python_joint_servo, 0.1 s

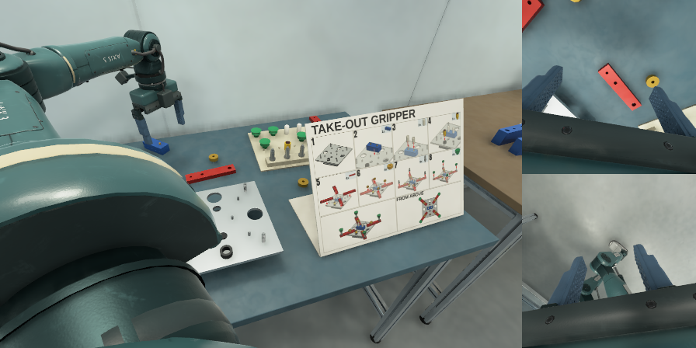R joints 98 97 -94 124 -89 93 -110, 309 -422 166, 0 0 -100, -68 -73 0, 60. L joints 51 100 -58 68 -82 86 80, 279 702 169, 0 0 -100, 94 34 0, 110. Torso joints 405. Base. Head 50 40. Camera 83 63 523, 49 59 -64, 76 -64 0
right.servo_j([1.708, 1.690, -1.645, 2.163, -1.553, 1.630, -1.922])
right.gripper.move(0.060)
left.servo_j([0.888, 1.741, -1.005, 1.195, -1.431, 1.509, 1.402])
left.gripper.move(0.110)
torso.move(0.405)
base.move(0.000, 0.000, 0.000)
head.move(0.871, 0.698)

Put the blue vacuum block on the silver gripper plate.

right.servo_j([1.708, 1.690, -1.645, 2.162, -1.553, 1.629, -1.923])
left.servo_j([0.888, 1.740, -1.004, 1.195, -1.432, 1.510, 1.402])
base.move(0.009, 0.023, 0.002)
